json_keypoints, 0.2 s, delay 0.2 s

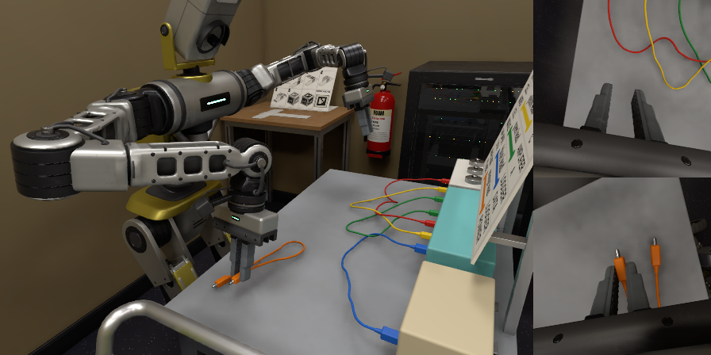R 367 -284 895, -3 -19 -98, -99 15 0, 11. L 415 294 1028, 29 1 -96, 1 -100 -1, 25. Base. Camera 701 -727 1292, -49 79 -37, 86 51 -3
{"right": {"points": [370.8, -261.3, 1012.5, 382.8, -286.1, 894.7, 352.2, -281.5, 894.7]}, "left": {"points": [380.6, 293.3, 1143.1, 415.1, 271.8, 1028.0, 414.7, 316.7, 1028.3]}, "base": [0.0, 0.0, 0.000]}

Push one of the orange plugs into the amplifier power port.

{"right": {"points": [385.5, -231.3, 1023.4, 397.3, -253.2, 905.6, 377.4, -255.0, 905.6]}, "left": {"points": [380.7, 293.4, 1143.1, 415.2, 271.9, 1028.0, 414.8, 316.8, 1028.2]}, "base": [-0.1, 0.0, 0.000]}
